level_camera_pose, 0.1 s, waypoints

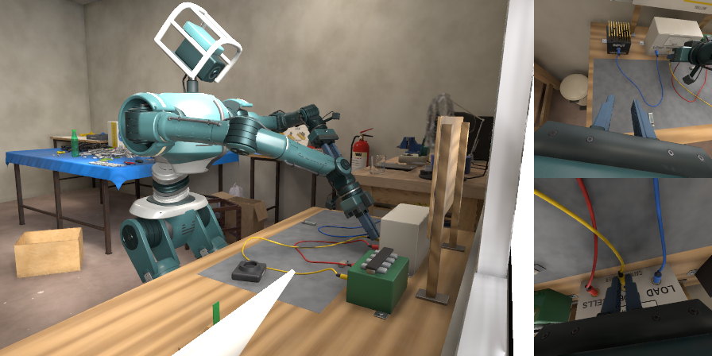R 304 327 1003, 48 82 -31, 54 0 84, 9. L 251 159 1351, 44 77 -47, -73 0 -68, 30. Base. Camera 375, 0 17 99, 100 -2 0
R576582501548582469554500584009 L563540588544577453427500432030 B500500500

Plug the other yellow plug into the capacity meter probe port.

R577582500549581469554500584000
